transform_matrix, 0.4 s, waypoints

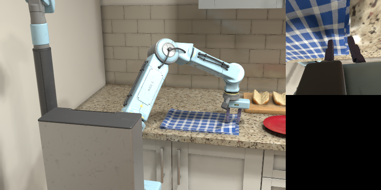R 502 -336 948, -1 3 -100, 1 -100 -3, 33. Base. Camera -974 -385 1541, 91 27 -32, 27 -96 -3
matrix: 1.000 0.012 -0.005 0.502 0.012 -0.999 0.034 -0.336 -0.005 -0.034 -0.999 0.948; gripper: 0.033
base: 0.000 0.000 0.000

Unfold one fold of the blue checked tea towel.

matrix: 1.000 0.003 -0.009 0.577 0.003 -1.000 0.026 -0.337 -0.009 -0.026 -1.000 0.950; gripper: 0.041
